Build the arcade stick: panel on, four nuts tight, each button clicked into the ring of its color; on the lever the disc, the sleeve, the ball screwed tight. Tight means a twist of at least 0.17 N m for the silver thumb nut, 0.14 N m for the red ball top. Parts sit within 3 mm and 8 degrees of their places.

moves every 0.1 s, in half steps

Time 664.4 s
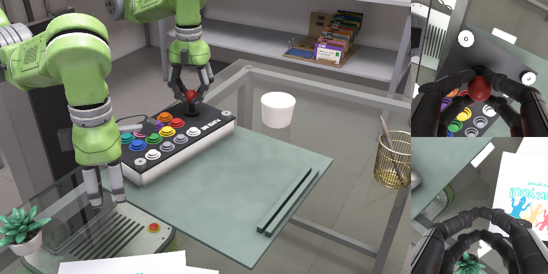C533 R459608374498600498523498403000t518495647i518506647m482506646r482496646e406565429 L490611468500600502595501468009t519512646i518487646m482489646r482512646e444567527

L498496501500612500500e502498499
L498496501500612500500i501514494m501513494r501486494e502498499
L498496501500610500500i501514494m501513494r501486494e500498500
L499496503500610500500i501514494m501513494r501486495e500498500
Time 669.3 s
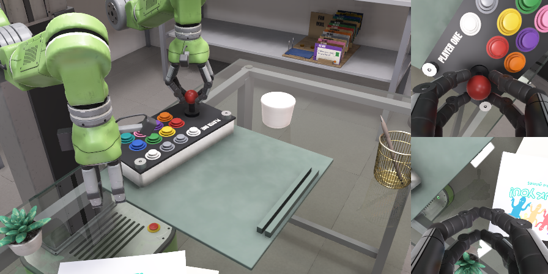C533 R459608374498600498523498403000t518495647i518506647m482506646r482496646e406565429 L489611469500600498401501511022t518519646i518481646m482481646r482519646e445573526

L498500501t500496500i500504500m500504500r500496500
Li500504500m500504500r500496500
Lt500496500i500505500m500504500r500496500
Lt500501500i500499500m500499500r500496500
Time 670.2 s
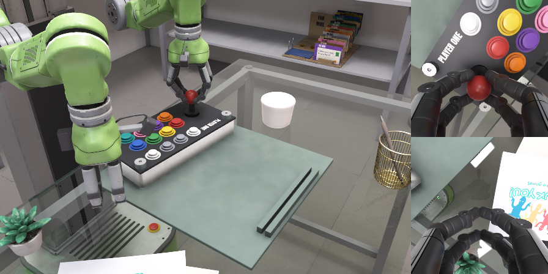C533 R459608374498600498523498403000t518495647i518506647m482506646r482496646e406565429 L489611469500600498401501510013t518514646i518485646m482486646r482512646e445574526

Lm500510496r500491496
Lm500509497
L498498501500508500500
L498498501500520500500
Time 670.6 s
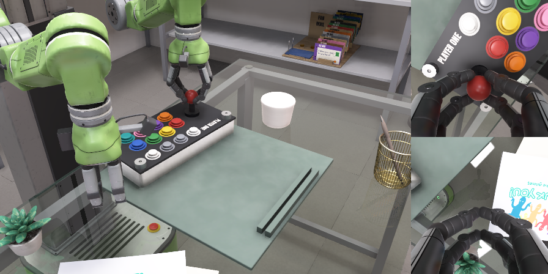C533 R459608374498600498523498403000t518495647i518506647m482506646r482496646e406565429 L489611469500600498401501515012t518514646i518486646m482486646r482512646e445574526

L498498501500546500500
L498498501500582500500
L498498501500604500500
L498500501500608500500t500492496i500514494m500512495r500489495
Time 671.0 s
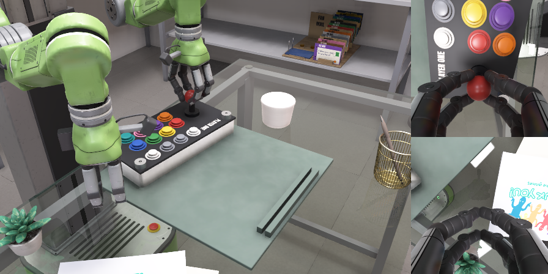C533 R459608374498600498523498403000t518495647i518506647m482506646r482496646e406565429 L489611469499600499429500571012t518514646i518486646m482486646r482512646e444571527

L498500501500610500500t500491496i500516493m500513494r500487494
L498498501500610500500t500490496i500516493m500514494r500486494
L498498501498610501500m500514494
L498498501498610501500m500514494e500494500
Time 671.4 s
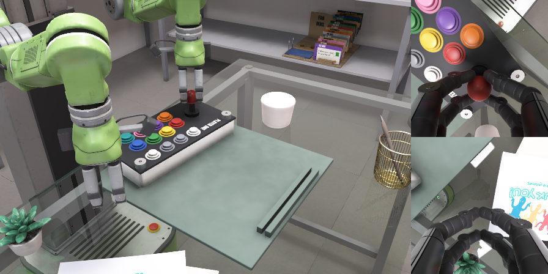C533 R459608374498600498523498403000t518495647i518506647m482506646r482496646e406565429 L490611469498600499505501600010t519512645i518487646m482487645r482512645e444567528

L499496503500610500500e502500499
L498496501500610500500e502500499
L498496501499610498500e502500499
L499496503499612498500e500502500
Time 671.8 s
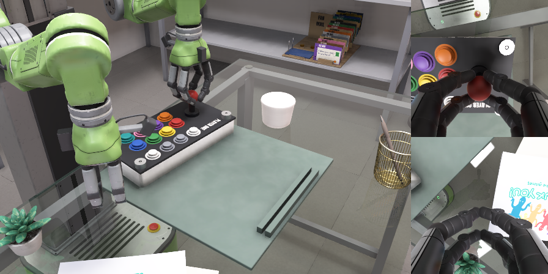C533 R459608374498600498523498403000t518495647i518506647m482506646r482496646e406565429 L490611469498600501578501563009t519512645i518487646m482487645r482512645e444567527

L497496504500610500500e502498499
L496496502500610500500e502496499
L497496504500586500500
Re502498499 L497496504500540500500e500502500
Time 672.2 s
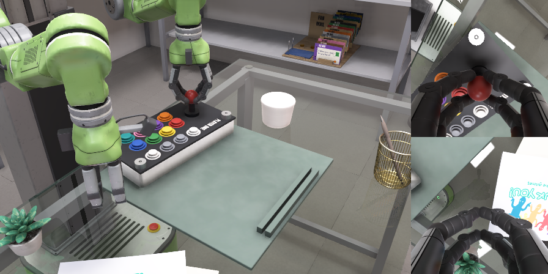C533 R459608374498600498523498403000t518495647i518506647m482506646r482496646e406565429 L490611468499600502600501498009t519512645i518487646m482488645r482512645e444567528

hold
hold
L497496504500500500500
hold
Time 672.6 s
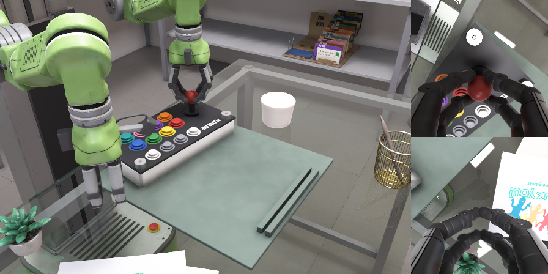C533 R459608374498600498523498403000t518495647i518506647m482506646r482496646e406565429 L490611468499600502600501496009t519512645i518487646m482488645r482512645e444567528

hold
L499496503500528500500
Re502498499 L499496503500560500500e502498499
L499496503500570500500
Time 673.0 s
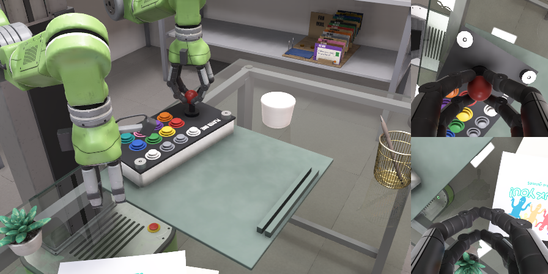C533 R459608374498600498522498403000t518495647i518506647m482506646r482496646e406565429 L490611468499600502595501468009t519512645i518487646m482488645r482512645e444567527

L499496503500566500500
L499496503499542498500
hold
hold
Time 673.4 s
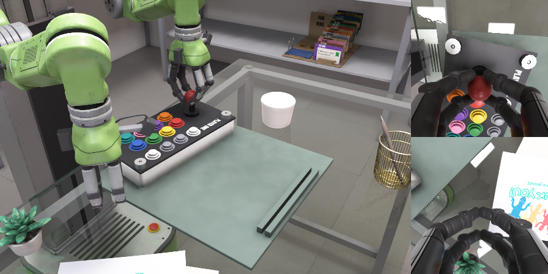C533 R459608374498600498523498403000t518495647i518506647m482506646r482496646e406565429 L490611468500600502584501445009t519512645i518487646m482488645r482512645e443566528

L499496503500530500500
L499496503500560500500
L499496503500570500500
L499496503500566500500
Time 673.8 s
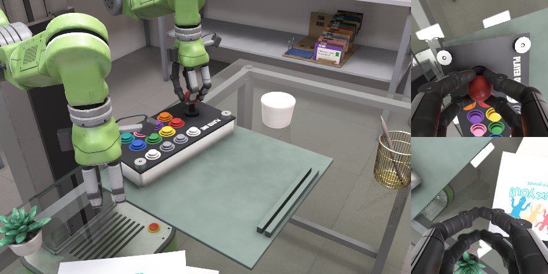C533 R459608374498600498523498403000t518495647i518506647m482506646r482496646e406565429 L489611468501600502553501415009t519512645i518487646m482488645r482512645e443564528

L499496503500542500500
Lt499493497i500513495m500511495r500489495
Lt499492497i500514495m500513495r500487495
Li500515494r500486494
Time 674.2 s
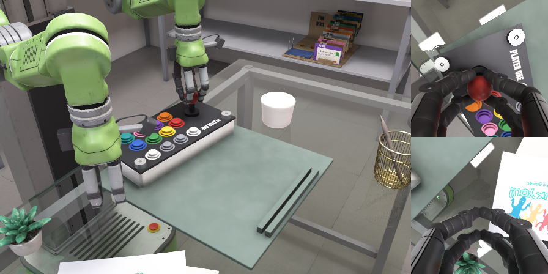C533 R459608374498600498523498403000t518495647i518506647m482506646r482496646e406565429 L489611468501600502543501410009t519512646i518487646m482488645r482512646e443563528

L499496503500504500500t499495498i500510496m500509497r500491497
L499496503500530500500e501504497
L499496503500558500500
L501498502500570500500r500490496
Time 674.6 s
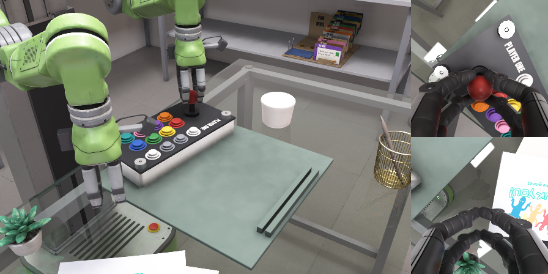C533 R459608374498600498523498403000t518495647i518506647m482506646r482496646e406565429 L489611468501600501515501401010t519513646i518487646m482488646r482513646e443563528

L501498502499568498500
L499498503499542498500t499493497i500512495m500511495r500488495
L500498500500514500500t499491496i500514494m500513494r500486494
Lt499493497i500512495m500511495r500488495
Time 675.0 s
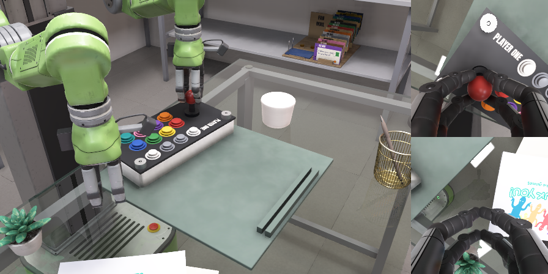C533 R459608374498600498523498403000t518495647i518506647m482506646r482496646e406565429 L489611468502600501489501401009t519512645i518487646m482488646r482512646e443563528

Lt499495498i500510496m500508496r500491496
L499498503500504500500t499493497i500512495m500511495r500488495
Re500498500 L499496503500530500500t499492496i500514494m500513494r500486494e502512499
Re500496500 L498496501500558500500t499493497i500512495m500511496r500488495e501518497
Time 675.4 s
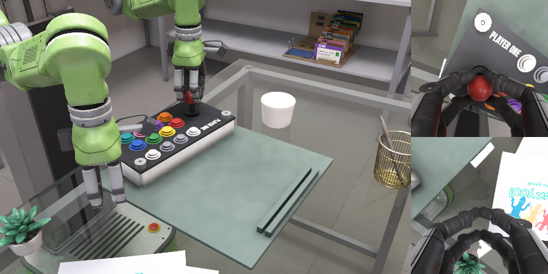C533 R459608374498600498522498403000t518495647i518506647m482506646r482496646e406565429 L489611468502600501473501404009t519513645i518487646m482488645r482512646e443564528

L499496503500570500500t499494498i500511496m500509497r500490496
L499496503500566500500t499493497i500512495m500511495r500488495
L499496503499542498500t499492496i500514494m500512494r500486494
L498496501t499491496m500513494
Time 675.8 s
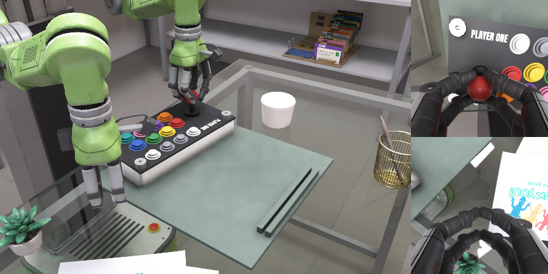C533 R459608374498600498523498403000t518495647i518506647m482506646r482496646e406565429 L489611468502600500439501421009t519513645i518488646m482489645r482513646e443564528

hold
Lt499494498i500510496m500508497r500490496
L498496501500504500500
Re500498500 L498496501500530500500e504512495
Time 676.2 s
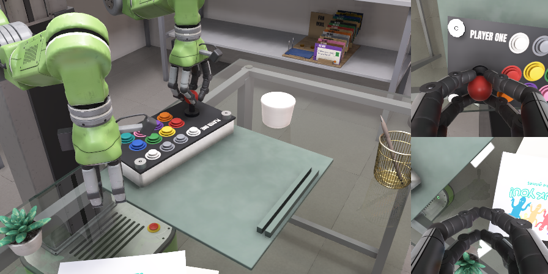C533 R459608374498600498523498403000t518495647i518506647m482506646r482496646e406565429 L489611468502600500435501424009t519513646i518488646m482488646r482513646e443564528

L498498501500558500500
L498496501500570500500
L498496501500568500500t499493497i500511495m500510495r500489495
L498496501500542500500t499492497i500513495m500512495r500487495
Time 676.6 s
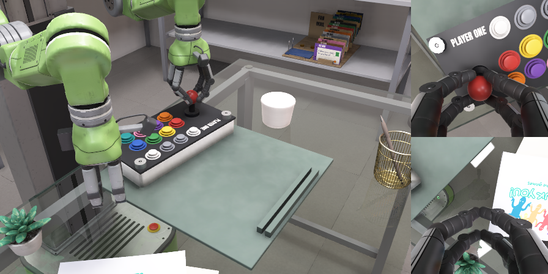C533 R459608374498600498523498403000t518495647i518506647m482506646r482496646e405565429 L489611469502600499407501463009t519513646i518487646m482488645r482513646e443565528

Lt499491496i500515493m500513494r500486494
Lt499494498i500510496m500508497r500491497
hold
Lt499495498
Lt499498499i500505498m500504498r500495498
Lt499505500i500496500m500496500r500504500
Lt499509501i500491501m500490501r500509501
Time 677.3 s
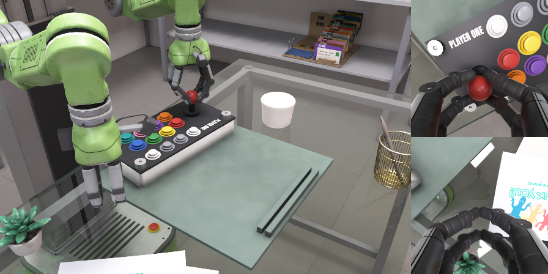C533 R459608374498600498523498403000t518495647i518506647m482506646r482496646e405565429 L489611469502600499407501464011t519514646i518486646m482487646r482514646e443565528

Lt499510501i500490501m500489501r500510501
Li500491500m500490500r500509500
Li500496500m500496500r500504500
Lt501500500i500499500m500499500r500501500
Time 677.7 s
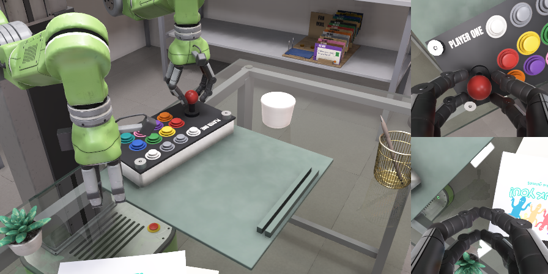C533 R459608374498600498523498403000t518495647i518506647m482506646r482496646e406565429 L489611468502600499407501464031t518524647i518476647m482476646r482524646e443564528

L498500501500492500500m500501500
L498500501500452500500t500499500
L499500503500408500500
L499500503500388500500
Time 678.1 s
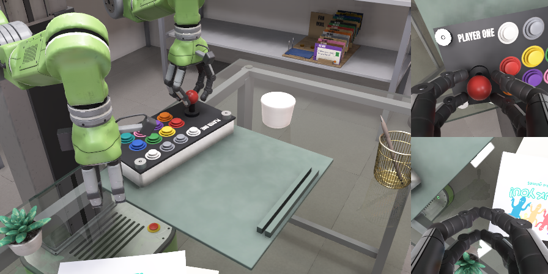C533 R459608374498600498523498403000t518495647i518506647m482506646r482496646e406565429 L489611468502600499425501434030t518523647i518477647m482476646r482523647e444567528

L499498503500382500500
L498498501500382500500
L498500501500384500500
L498500501500386500500e501506497
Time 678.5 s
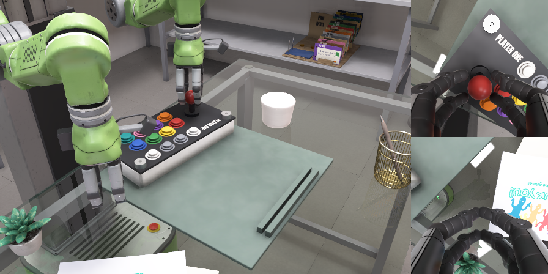C533 R459608374498600498523498403000t518495647i518506647m482506646r482496646e405565429 L489611468502600501505501400030t518523647i518477647m482477646r482523647e444572526

L498498501500384500500e500496500
L498498501500384500500e500496500
L498500501500384500500e500498500
L499500503500384500500e500498500
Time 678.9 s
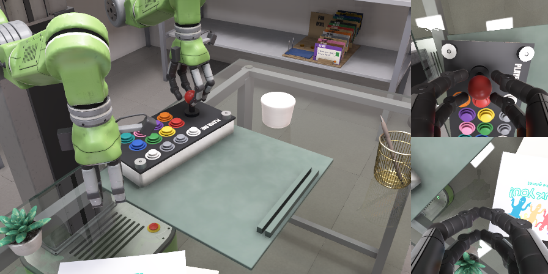C533 R459608374498600498523498403000t518495647i518506647m482506646r482496646e405564429 L490611468500600502580501441030t518523647i518477647m482477646r482523647e444571527

L499500503500384500500e502500499
L498500501500382500500e502500499
L498498501500382500500e502500499
L498498501500384500500e502500499
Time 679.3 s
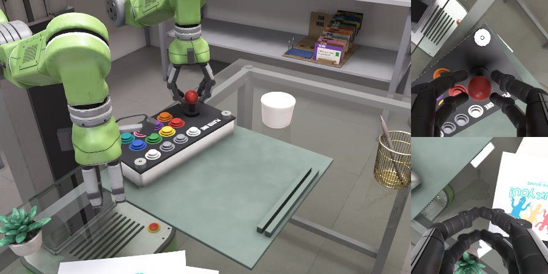C533 R459608374498600498523498403000t518495647i518506647m482506646r482496646e405564429 L490611469499600502597501525030t518523647i518477647m482477646r482523647e444571527

L500500500500384500500e502500499
L500500500500384500500e500500500
L498500501500392500500
L499498503500432500500e500504500
